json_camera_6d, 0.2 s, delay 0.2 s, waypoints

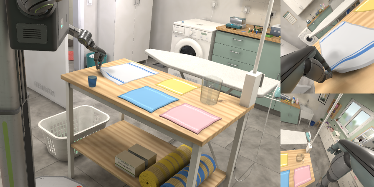R 248 -652 1310, -8 91 40, 99 4 9, 114, tips 18 -13 147, 25 124 148, 5 125 149, -15 125 145, -33 123 122. L -286 -194 2140, -9 89 45, -70 26 -66, 0, tips 17 -39 149, 21 -55 148, 8 -52 86, -12 -48 77, -25 -47 70. Camera 1618, 7 -91 -41
{"right": {"position": [0.248, -0.652, 1.310], "rotation": [-0.066, -0.408, 0.911, 0.995, 0.042, 0.091], "gripper": 0.114, "thumb": [0.018, -0.013, 0.147], "index": [0.025, 0.124, 0.148], "middle": [0.005, 0.125, 0.149], "ring": [-0.015, 0.125, 0.145], "little": [-0.033, 0.123, 0.122]}, "left": {"position": [-0.286, -0.194, 2.140], "rotation": [0.707, 0.373, -0.601, -0.702, 0.265, -0.661], "gripper": 0.000, "thumb": [0.017, -0.039, 0.149], "index": [0.021, -0.055, 0.148], "middle": [0.008, -0.052, 0.086], "ring": [-0.012, -0.048, 0.077], "little": [-0.025, -0.047, 0.070]}}

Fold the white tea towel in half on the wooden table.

{"right": {"position": [0.249, -0.650, 1.309], "rotation": [-0.066, -0.410, 0.910, 0.995, 0.042, 0.090], "gripper": 0.114, "thumb": [0.018, -0.013, 0.147], "index": [0.025, 0.124, 0.148], "middle": [0.005, 0.125, 0.149], "ring": [-0.015, 0.125, 0.145], "little": [-0.033, 0.123, 0.122]}, "left": {"position": [-0.262, -0.235, 2.089], "rotation": [0.524, 0.630, -0.573, -0.828, 0.220, -0.515], "gripper": 0.000, "thumb": [0.023, -0.084, 0.129], "index": [0.029, -0.020, 0.126], "middle": [0.008, -0.052, 0.080], "ring": [-0.012, -0.048, 0.072], "little": [-0.024, -0.048, 0.065]}}
